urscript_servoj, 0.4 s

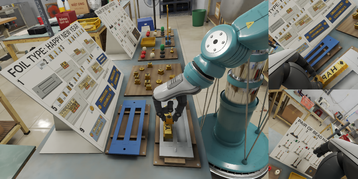R joints 41 8 -35 118 8 -114 38, 464 -89 320, 0 0 -100, 100 0 0, 96, tips 15 -12 123, 21 106 124, 4 106 125. L joints -52 60 9 107 9 -24 64, 249 494 51, 1 0 -100, -96 -26 -1, 5, tips 15 -32 124, 15 -60 126, 7 -44 64. Torso joints 426. Base. Camera 170 821 379, 38 -73 -56, -92 -38 -13
servoj([0.7234, 0.1378, -0.6084, 2.0550, 0.1412, -1.9941, 0.6680]) # right
rq_move(0) # right
set_thumb([0.015, -0.012, 0.123]) # right
set_index([0.021, 0.106, 0.124]) # right
set_middle([0.004, 0.106, 0.125]) # right
servoj([-0.9113, 1.0455, 0.1648, 1.8611, 0.1487, -0.4181, 1.1111]) # left
rq_move(240) # left
set_thumb([0.015, -0.032, 0.124]) # left
set_index([0.015, -0.060, 0.126]) # left
set_middle([0.007, -0.044, 0.064]) # left
set_torso([0.426])
set_base([0.000, 0.000, 0.0000])

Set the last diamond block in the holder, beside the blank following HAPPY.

servoj([-0.9395, 1.0719, 0.1872, 1.8051, 0.1768, -0.3533, 1.1088]) # left
rq_move(255) # left
set_thumb([0.016, -0.040, 0.123]) # left
set_index([0.016, -0.053, 0.124]) # left
set_middle([0.006, -0.044, 0.064]) # left
set_base([0.000, 0.000, 0.0002])
